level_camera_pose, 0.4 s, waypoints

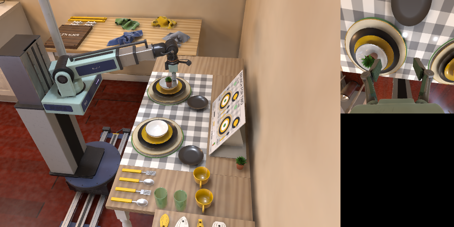R -19 1019 1384, 4 100 3, 3 3 -100, 74. Camera 1181, -3 68 73, 100 4 0
R495755596504600503503503400074

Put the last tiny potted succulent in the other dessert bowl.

R509757557510599507531504405074
